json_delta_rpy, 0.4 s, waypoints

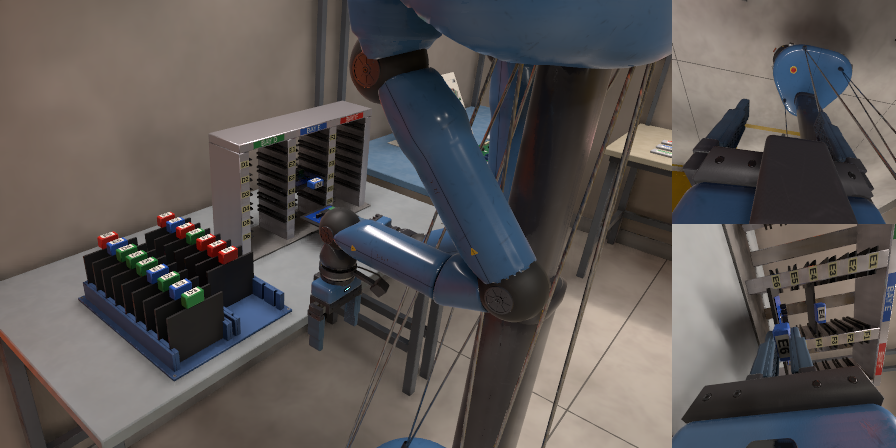R 470 -232 78, 99 12 0, 0 0 100, 20. L 151 216 124, 0 0 -100, 0 -100 0, 94. Base. Camera -376 886 792, 56 -69 -45, -76 -64 5

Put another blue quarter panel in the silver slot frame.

{"right": {"position": {"x": 72.4, "y": -1.7, "z": 0.8}, "rotation": {"roll": -0.2, "pitch": -0.6, "yaw": 0.0}, "grip": 0.01}, "left": {"position": {"x": -0.2, "y": 0.0, "z": 0.0}}, "base": {"forward": 0.1, "left": 0.1, "turn_left": 0.0}}
